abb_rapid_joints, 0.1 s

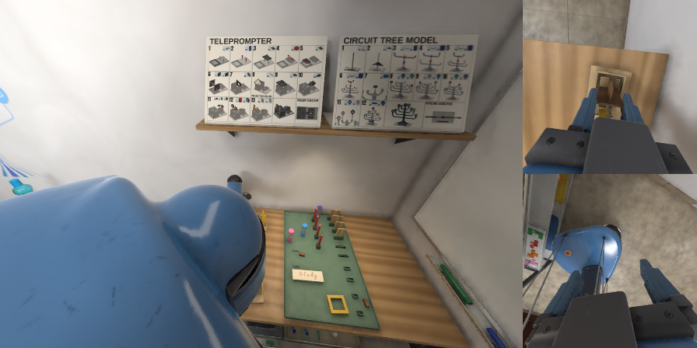R joints -1 -33 141 0 -108 1, 227 -214 877, 0 0 -100, 0 -100 0, 94. L joints 67 44 46 -10 -87 72, 281 791 870, -13 12 -98, 65 76 0, 40. Torso joints 697. Base. Head 60 35. Camera 74 77 1640, 41 71 -57, 87 -50 0
T_ROB_R: MoveAbsJ [-0.6,-32.8,141.1,0.0,-108.4,0.6], vmax, fine, tool0;
T_ROB_R: g_MoveTo 94.0;
T_ROB_L: MoveAbsJ [67.3,43.9,46.4,-9.6,-87.1,72.1], vmax, fine, tool0;
T_ROB_L: g_MoveTo 40.2;
Set_torso [697.1];
Set_base [0.0,0.0,0.0];
Set_head [60.1,35.0];

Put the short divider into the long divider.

T_ROB_R: MoveAbsJ [-0.7,-32.8,141.1,0.0,-108.4,0.7], vmax, fine, tool0;
T_ROB_L: MoveAbsJ [67.3,44.1,44.7,-9.6,-85.7,72.3], vmax, fine, tool0;
T_ROB_L: g_MoveTo 30.2;
Set_base [-0.1,0.0,0.0];
